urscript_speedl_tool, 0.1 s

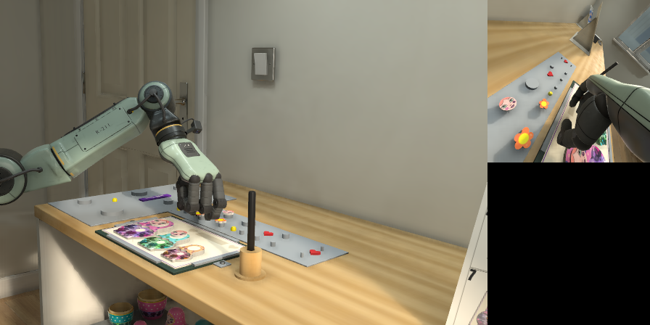R -83 310 1055, 0 100 -1, 68 -1 -74, 19, tips 22 30 129, 23 82 130, 8 52 89, -13 48 80. Camera 1140, 0 18 98, 100 -3 0

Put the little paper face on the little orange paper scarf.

speedl(in_tool([0.200, -0.067, -0.003, -0.01, 0.02, 0.05]), a=5)
rq_move(214)
set_thumb([0.000, 0.000, 0.000])
set_index([0.000, 0.000, 0.000])
set_middle([0.000, 0.000, 0.000])
set_ring([0.000, 0.000, 0.000])
